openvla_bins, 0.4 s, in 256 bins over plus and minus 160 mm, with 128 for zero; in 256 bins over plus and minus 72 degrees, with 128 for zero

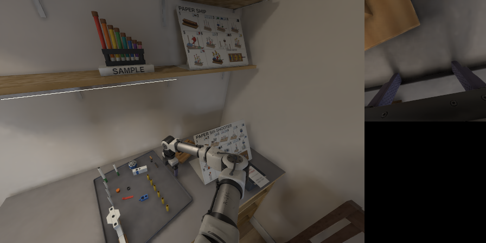R -74 310 798, 0 85 52, 63 40 -67, 100. Base. Head 0 31. Camera 695, 0 -85 -52

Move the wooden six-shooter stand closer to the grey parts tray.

107 136 115 128 128 128 233 128 128 128 128 128
